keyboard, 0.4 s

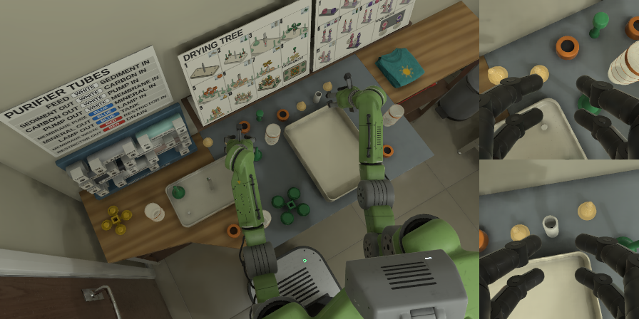R 373 1232 691, -20 82 53, 94 1 35, 30, tips 18 -23 147, 18 23 146, -18 23 147, -18 -23 147. L -6 1223 491, 0 82 57, 100 0 0, 30, tips 18 23 147, 18 -23 146, -18 -23 147, -18 23 147. Base. Camera 1397, 0 95 33, 100 1 0

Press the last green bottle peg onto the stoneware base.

R> d77 f8 w66 e5 L> d56 f17 w14 e1
